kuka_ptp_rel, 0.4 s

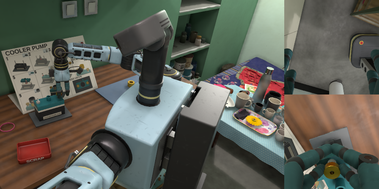R joints 82 38 -76 80 -98 97 86, 551 -211 115, 0 0 -100, -69 72 0, 0, tips 18 -6 130, 19 5 130, -19 18 131, -19 -17 131. L joints 30 119 -27 112 -64 87 -83, 337 472 221, 0 0 -100, 0 -100 0, 112, tips 19 66 131, 19 -66 131, -19 -66 131, -19 66 131. Torso joints 639. Base. Camera -160 576 811, 32 -78 -55, -89 -44 11

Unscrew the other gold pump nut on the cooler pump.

R: PTP_REL {A1 0.62, A2 -0.81, A3 -0.57, A4 -2.65, A5 0.43, A6 -0.19, A7 -23.19}
